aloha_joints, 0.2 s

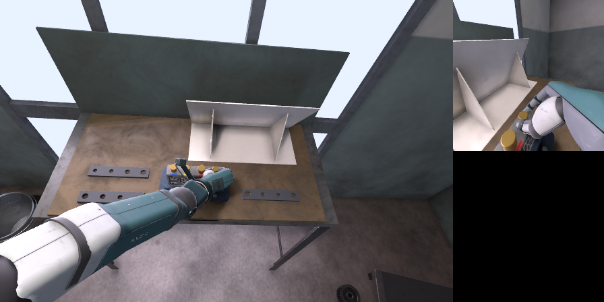R joints 37 37 99 -12 59, 637 -392 975, 70 12 -70, 17 -99 0, 7, tips 17 31 124, 16 61 125, 7 45 63. Torso joints 610. Base. Camera 230 -362 1638, 59 -8 -80, -1 -100 9
[0.649, 0.648, 1.732, -0.216, 1.030, 0.07, 0.017, 0.031, 0.124, 0.016, 0.061, 0.125, 0.007, 0.045, 0.063, 0.610, 0.000, 0.000, 0.000]

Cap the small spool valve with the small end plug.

[0.650, 0.642, 1.733, -0.204, 1.030, 0.12, 0.017, 0.027, 0.124, 0.015, 0.065, 0.125, 0.007, 0.045, 0.063, 0.610, 0.000, 0.000, 0.000]
